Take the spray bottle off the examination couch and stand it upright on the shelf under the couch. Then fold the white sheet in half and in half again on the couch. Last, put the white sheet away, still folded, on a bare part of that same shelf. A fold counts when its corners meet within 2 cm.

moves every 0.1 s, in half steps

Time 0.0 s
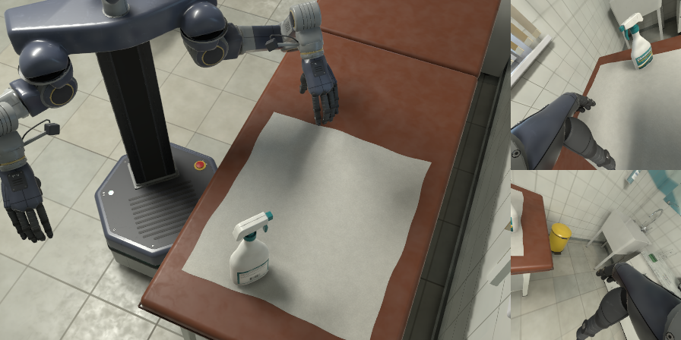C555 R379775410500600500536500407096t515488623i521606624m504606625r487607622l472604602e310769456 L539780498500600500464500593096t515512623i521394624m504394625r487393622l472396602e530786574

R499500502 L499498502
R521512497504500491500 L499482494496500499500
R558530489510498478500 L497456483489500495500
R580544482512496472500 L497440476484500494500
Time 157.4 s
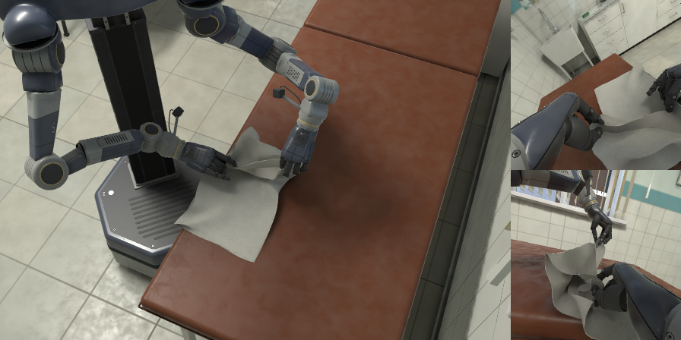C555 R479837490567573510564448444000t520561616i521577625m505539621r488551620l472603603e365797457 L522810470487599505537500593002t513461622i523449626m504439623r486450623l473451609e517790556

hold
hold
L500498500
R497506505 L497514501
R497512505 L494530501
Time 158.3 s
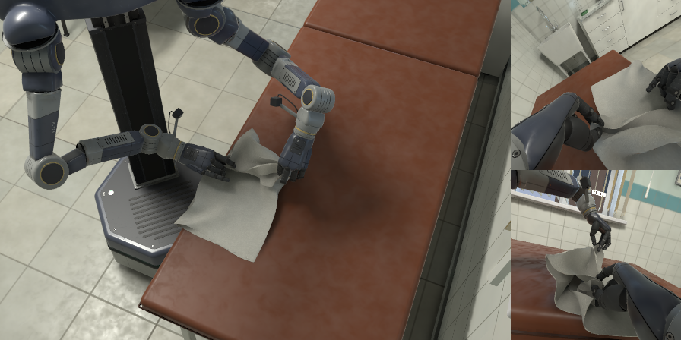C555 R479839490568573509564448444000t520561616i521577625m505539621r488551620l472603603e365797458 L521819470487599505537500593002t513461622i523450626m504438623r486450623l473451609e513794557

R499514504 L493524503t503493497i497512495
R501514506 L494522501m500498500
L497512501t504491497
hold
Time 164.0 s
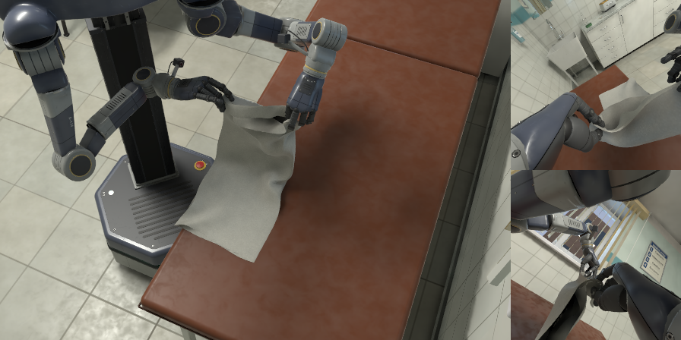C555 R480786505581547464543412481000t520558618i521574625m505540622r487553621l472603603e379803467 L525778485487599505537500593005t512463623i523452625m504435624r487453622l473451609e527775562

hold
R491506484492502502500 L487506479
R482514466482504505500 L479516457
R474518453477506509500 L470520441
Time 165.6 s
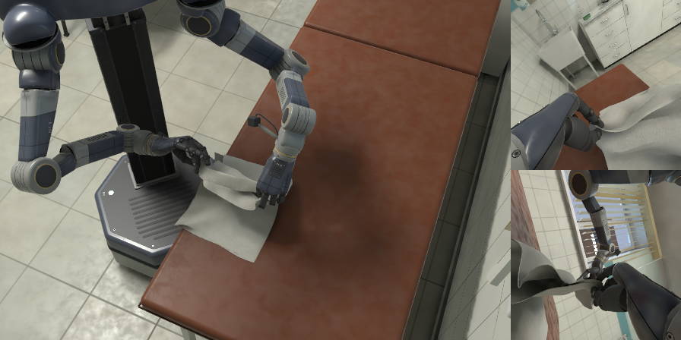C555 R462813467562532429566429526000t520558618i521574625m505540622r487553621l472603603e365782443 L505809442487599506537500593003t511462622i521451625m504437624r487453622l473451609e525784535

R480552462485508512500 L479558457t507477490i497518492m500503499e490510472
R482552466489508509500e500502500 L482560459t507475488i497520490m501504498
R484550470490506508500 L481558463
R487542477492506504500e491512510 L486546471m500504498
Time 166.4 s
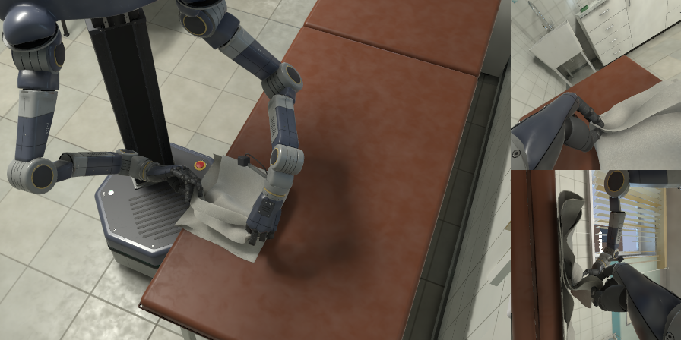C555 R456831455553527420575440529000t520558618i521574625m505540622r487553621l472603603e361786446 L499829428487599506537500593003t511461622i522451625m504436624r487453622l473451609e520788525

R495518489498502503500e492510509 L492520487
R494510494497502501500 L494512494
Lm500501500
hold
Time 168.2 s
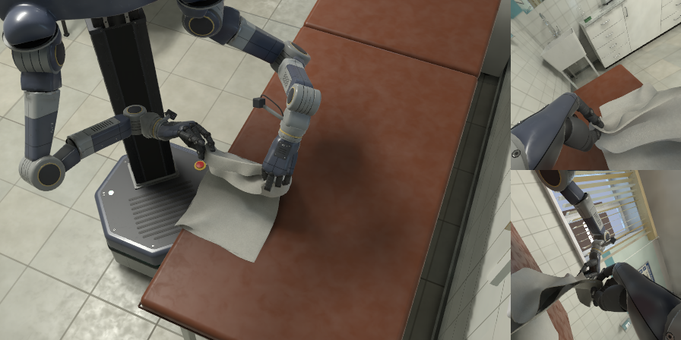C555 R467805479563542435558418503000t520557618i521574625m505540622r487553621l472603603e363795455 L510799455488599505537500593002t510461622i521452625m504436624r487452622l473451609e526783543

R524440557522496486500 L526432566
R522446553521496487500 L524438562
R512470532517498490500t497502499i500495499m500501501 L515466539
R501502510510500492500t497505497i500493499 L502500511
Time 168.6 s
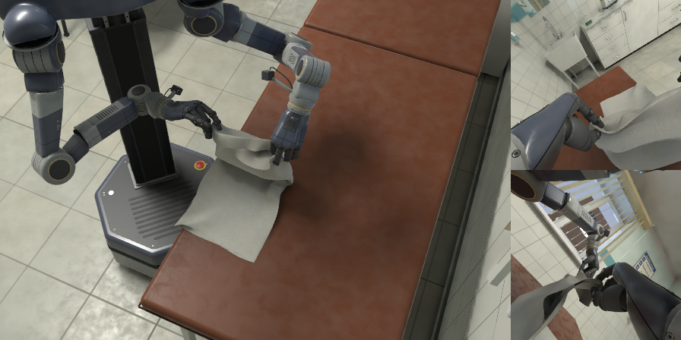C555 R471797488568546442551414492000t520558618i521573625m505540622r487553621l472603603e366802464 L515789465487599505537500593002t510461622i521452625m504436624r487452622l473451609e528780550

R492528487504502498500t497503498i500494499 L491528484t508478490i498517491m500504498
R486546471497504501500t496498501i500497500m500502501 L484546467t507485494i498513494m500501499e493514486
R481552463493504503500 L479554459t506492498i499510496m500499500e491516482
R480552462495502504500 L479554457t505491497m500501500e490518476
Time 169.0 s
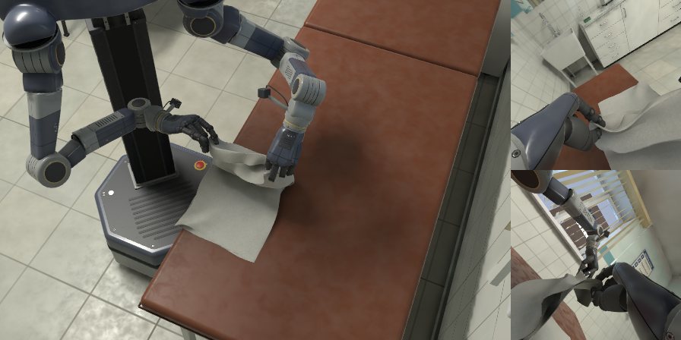C555 R469807481566545440552415493000t520557619i521573625m505540622r487553621l472603603e365799460 L512800458487599506537500593003t511462622i524452625m504435624r487453622l473451609e526783547

R477550458494504506500t496500500i500496499 L476554453t505487495i495511495m500502499
R475550454492504504500t496499500i500497499 L475554447t506483494i496513494m500503499
R475550452491504503500 L475554444t507480492i497515493m500504499
R474550449491506506500e491480477 L475554444t507478490i496516492m500505498
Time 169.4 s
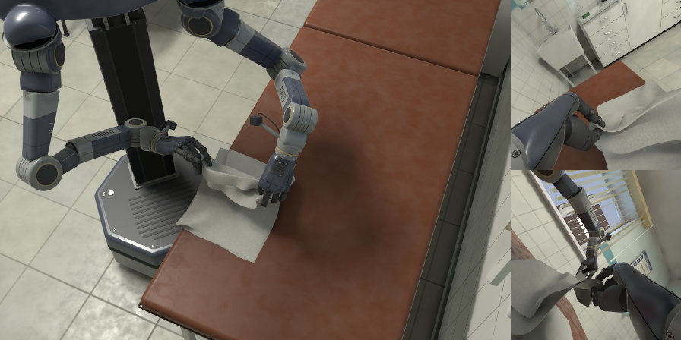C555 R463818471563543435554416496000t520557618i521573625m505540622r487553621l472603603e361795455 L507813446487599506537499593002t511461622i523453625m504435624r487453622l473451609e523786540

R476548453491504506500 L474554446t507475488i495517491m500506498
R477546455491504506500 L476552450i497519491
R477542458488506507500 L478548454
R480538465488504507500 L480546458
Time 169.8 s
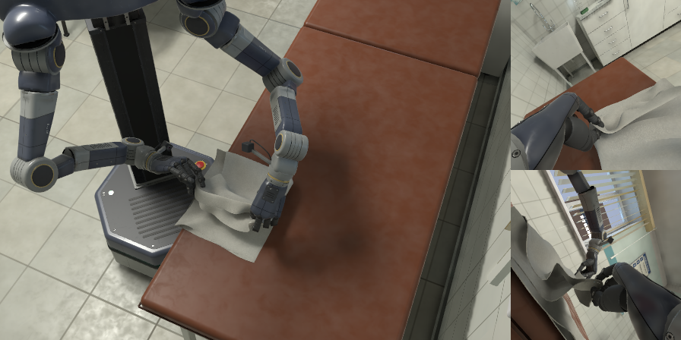C555 R459828461558541430558418501000t521557618i521573625m505540622r487553621l472603603e360792452 L502824435487599506537499593002t510461622i521452625m504435624r487452622l473451609e520789531

R482536466490504508500 L482544462t508478490i498517492m501504498e492500468
R484534467490504508500 L484542463t508480491i498516492
R486528474492504504500 L487532469t507484494i498514494m500503499
R490520483495502504500 L490524479t506492498i499510496m500501500
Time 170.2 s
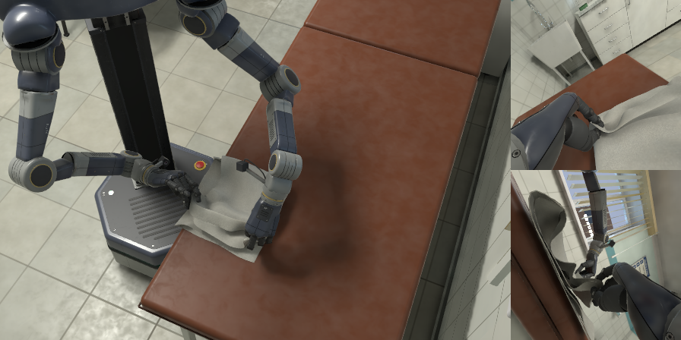C555 R455835454555538426561421504000t521557618i521573625m505540622r487553621l472603603e359791452 L499833427487599506537499593003t510461622i522452625m504435624r487452622l473451609e519789525

R492514490 L493520486t506493498m500501500
R492512490497502501500 L492518487
R494512491497502501500 L492518487
R496510492 L495520489
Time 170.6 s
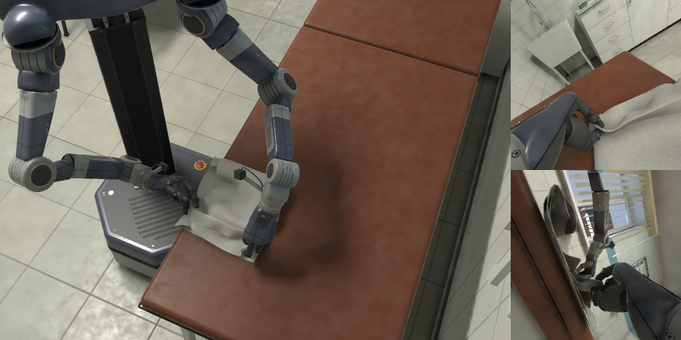C555 R454838451554538425562422505000t521557618i521574625m505540622r487553621l472603603e359792452 L497837424487599505537500593004t510462622i521452625m504433626r487453621l473451609e517789522

R498506496 L496514495t506490497
R497502501e506496494 Lt506487495i498512494m500505497
Re504496493 Lt507483494i498514494m500506497
Lt507480492i498515492m501508496
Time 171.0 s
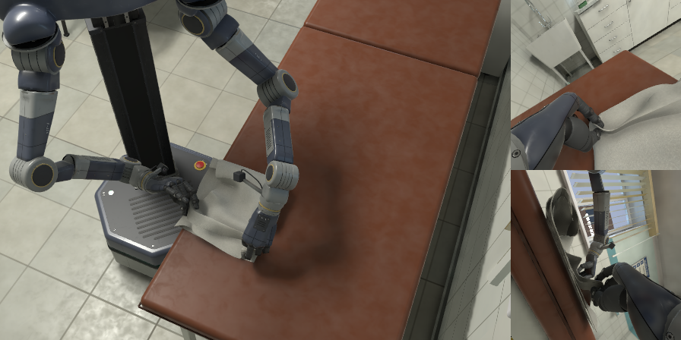C555 R454839451554538425562422505000t521557618i521574625m505540622r487553621l472603603e359791452 L497838423487599505537500593005t510461622i521452625m503431626r487453621l473451609e517790521

Lt508478491i498517492
Rt496500500i499496500 Lt509475488i498519490m501509495
Rt497503498i499494499m500501500
Rt496498501i500496500m500502501
Lt508476489
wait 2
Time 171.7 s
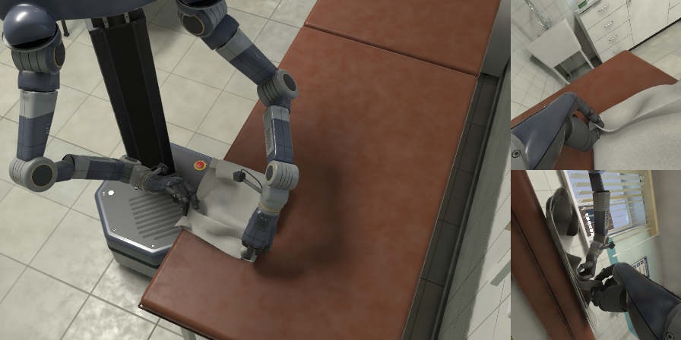C555 R454838451554538425562422505000t521557618i521574625m505540622r487553621l472603603e359791451 L497838423488599505537500593004t510461621i522452625m504431626r487453621l473451609e517790521

R496498495501500498500
R492498490504500498500
R492500487505500496500
R493500488505500496500
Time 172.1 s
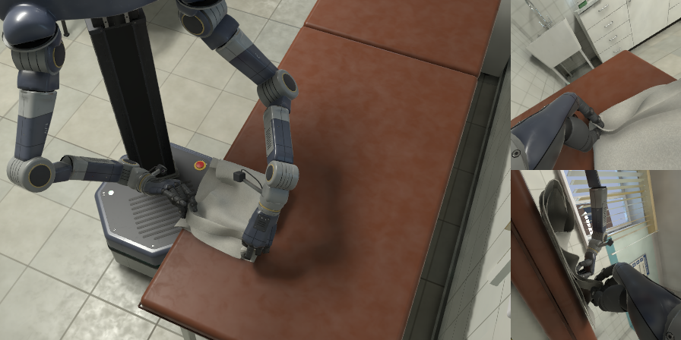C555 R453838448555539426561421503000t521557618i521574625m505540622r487553621l472603603e358791451 L497838423488599505537500593004t510461621i522452625m504431626r487453621l473451609e517790521

R492500490505500496500
R492500490505500496500
R494498494
hold
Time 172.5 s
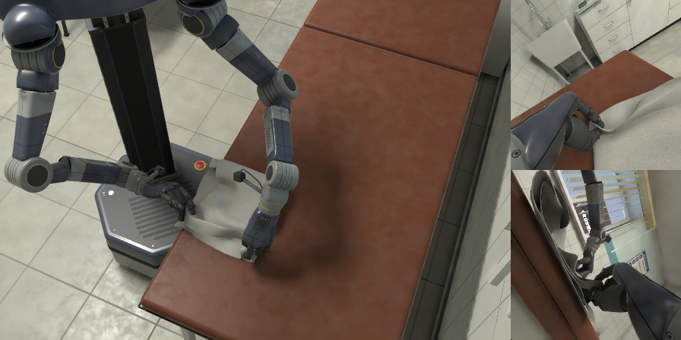C555 R452838447555540427559419501000t521557618i521574625m505540622r487553621l472603603e357790450 L497838423488599505537500593004t510461621i522452625m504431626r487453621l473451609e517790521

hold
hold
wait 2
R497488501t496496502m499505502r500502500l500498501 L497500501t508479491i498515492m500508496r500498501l499498501
R497476501t495484505m499512503r500508501l500486505 L497494501t506494498i499500499m500504498r499488502l497491501
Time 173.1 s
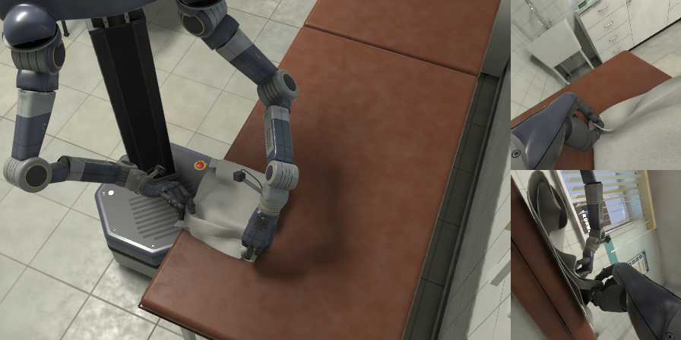C555 R452837447555540427559420501000t520556619i521574625m505541622r487554621l472601604e357789450 L497837423488599505537500593004t510460621i521451625m503431626r487452621l472450610e517789521

R499482502t495472506m499523504r500514501l500476506 Lt505512502i500485501m500498499r500479501l498481501
R499494502t496471505i499496500m500525503r500510500l501474504 L501498503t505518503i500478500m501496499r500478500l500479500
Rt498480502i500496500m500519501r500509500 Lt504520503i500478500r501484499
Rt499491500i500498500 Lt501510501m500498500l502493499
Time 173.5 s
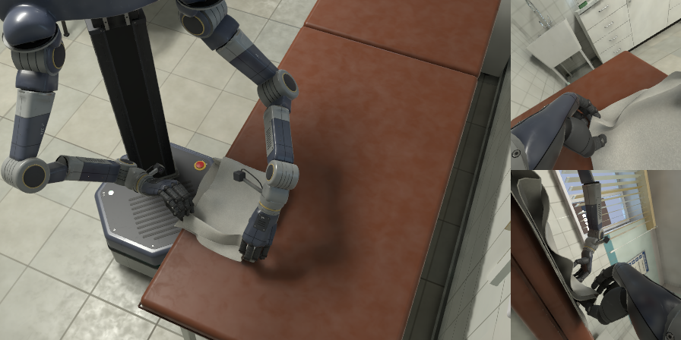C555 R452835447555540427559420501028t515526625i521569625m504568625r487568622l473573609e356788449 L497837423487599505537500593035t515478624i521430625m504427625r488429621l471428610e517790521

Rm500503500 L497498501i500493500r500497500l501496499
Lt499500500i500496500
Ri500501500 Ll500499500
Lm500501500
Lt500499500i500499500
Lt501495499i500501500r500504500l500504500
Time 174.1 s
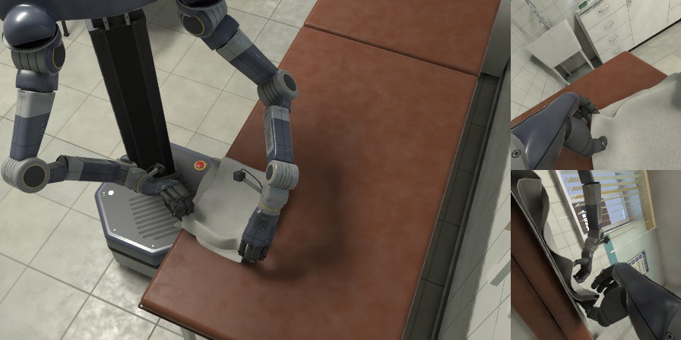C555 R452835447555540427559419501031t515524624i521570625m504570625r487570622l473572609e356788449 L497837423487599505537500593038t515479624i521425625m504427625r487427621l472425609e517789521

Lt501488498i500505500m500503500
Lt501483496i500508499m501505499
Lt499505501i500501500m501500500r500497500l500497500
Lm500498500
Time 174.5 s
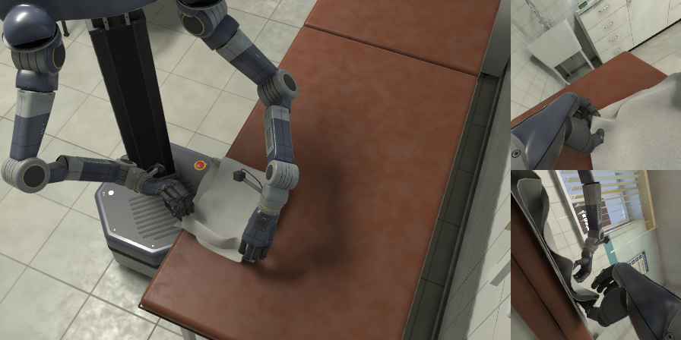C555 R452835447555540427559419501031t515524624i521570625m504570625r487570622l473572609e356788449 L497837423487599505537500593022t516467622i521431624m504430625r487430621l472428609e517789521

hold
Li500498501
Rt500501500i500499500m500498500r500498500l500499500 Lt500498500i500500501m500501500r500502500l500502500
R503498492t500504500i500496500m500495500r500495500l500495500 L497502498t501494500i500504500m500504500r500505500l500505500
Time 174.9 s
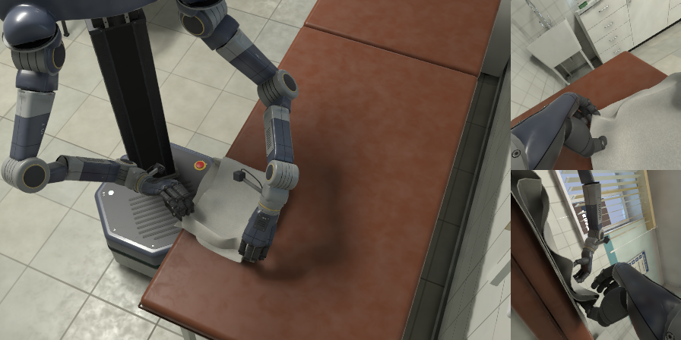C555 R452835447555540427559419501030t515524624i521569625m504569625r487569622l473572609e356788449 L497837423487599505537500593036t514478624i521428626m504428625r487428621l472426609e517790521

R505498482i500496500m500495500r500495500 L494504494i500506500m500505500
R502500475t500504500i500495500m500495500r500495500l500495500 L494504494t500495500i500506500m500505500r500505500l501505500
R496502473t500503500i500495500m500495500r500495500l500495500e502488489 Lt500496500i500505500m500505500r500505500l501505500
R495500479t500503500i500495500m500495500r500495500l500495500 Lt500496500i500506500m500505500r500505500l500505500
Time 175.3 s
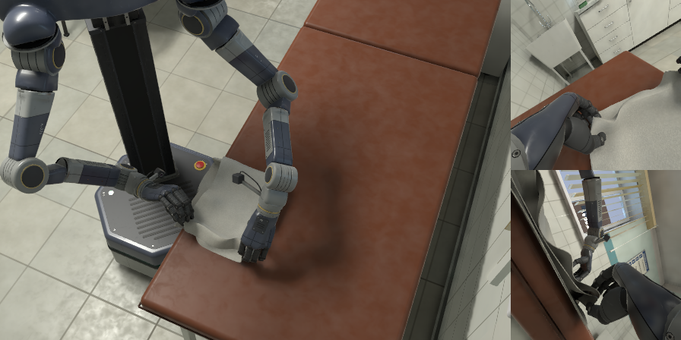C555 R452835442555540427559419501019t515529624i521564625m504563626r487563622l473566609e356787448 L496838422487599505537500593022t515471624i521435626m504434625r487434621l473432609e516789520

Rt500503500i500495500m500494500r500494500l500495500 Lt500496500i500506500m500505500r500505500l500505500
R499502502t500504500i500495500m500494500r500494500l500494500 Lt500496500i500506500m500505500r500505500l500505500
R499506502t500504500i500495500m500494500r500494500l500494500 Lt500495500i500506500m500505500r500505500l500506500
R499506502t500504500i500495500m500494500r500494500l500494500 Lt500495500i500507500m500505500r500505500l500506500
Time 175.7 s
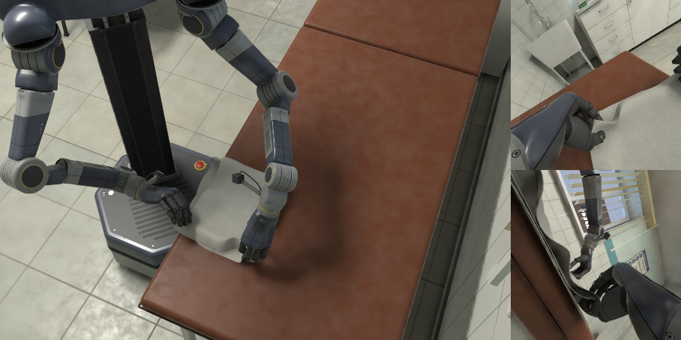C555 R452836441555540427559419501009t515533624i521558626m504555626r487555622l472558610e356787447 L496838422487599505537500593013t515468625i522441626m504440625r487441622l472439609e516789520

Rt500504500i500495500m500494500r500494500l500494500 Lt500494500i499508499m500505500r500505500l500506500
Rt500504500i500494499m500494499r500494500l500494500 Lt500493500i499509499m500506500r500505500l500506500
Rt500505500i500494499m500495499l500494500 Lt500496499i499505499m500506500r500505500l500506500
Rt500505500i500494499 Lm500507499r500505500l500506500
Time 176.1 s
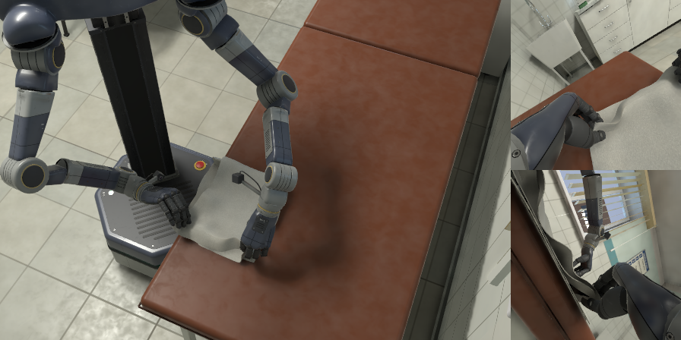C555 R452837441555540427559419501000t515536625i521553626m504548625r487548622l472551610e356787448 L496838422487599505537500593009t515469626i521445627m504445627r487447622l472447610e516789520

Rt500506500m500498500 Lm500508499r500505500
Rt500505499i499495499m500499500 Lt500492498i500504498m501506498r500505500
Rt501519493i498489496m501495497 Lt502478494i499512496m501505497
Rt503531486i498482492m501491495 Lt504466487i499518493m501508495
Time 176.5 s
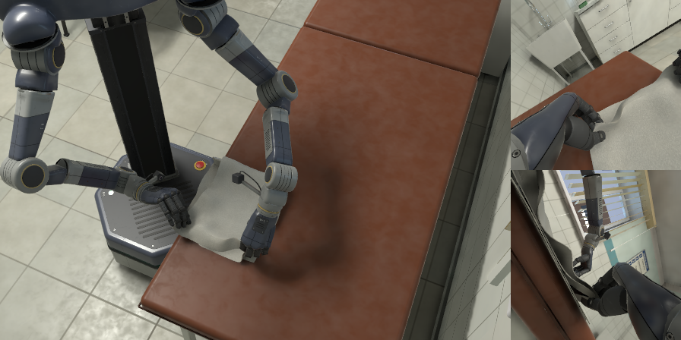C555 R452837441555540427559419501000t515536626i521552626m504548626r487547622l472549610e356787448 L496838422487599505537500593006t515468625i521446626m504448626r487453622l472451610e516789520

Rt504538481i498479490m501490494 Lt505460482i498522490m501510494
Rt505538481
Li493519491
L500500500i496521490m501510495
